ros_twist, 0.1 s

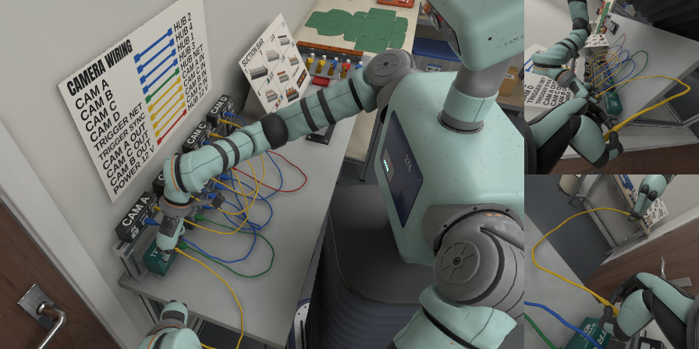R 532 38 136, 11 -22 -97, 38 91 -16, 0, tips 16 30 90, 16 46 91, 6 37 53. L 499 237 178, 36 0 -93, 0 100 0, 0, tips 14 -31 89, 16 -47 91, 5 -37 53. Base. Camera 334 472 829, 0 -70 -72, -100 0 0

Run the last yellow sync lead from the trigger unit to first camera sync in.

right_twist: {linear: {x: 0.011, y: -0.002, z: -0.180}, angular: {x: 0.00, y: 0.00, z: 0.00}}
right_gripper: {position: 0.000}
right_thumb: {thumb_x: 0.000, thumb_y: 0.000, thumb_z: 0.000}
right_index: {index_x: 0.000, index_y: 0.000, index_z: 0.000}
right_middle: {middle_x: 0.000, middle_y: 0.000, middle_z: 0.000}
left_twist: {linear: {x: -0.002, y: -0.004, z: 0.002}, angular: {x: 0.00, y: 0.00, z: 0.00}}
left_gripper: {position: 0.000}
left_thumb: {thumb_x: 0.000, thumb_y: 0.000, thumb_z: 0.000}
left_index: {index_x: 0.000, index_y: 0.000, index_z: 0.000}
left_middle: {middle_x: 0.000, middle_y: 0.000, middle_z: 0.000}
cmd_vel: {linear: {x: 0.000, y: 0.000}, angular: {z: 0.00}}
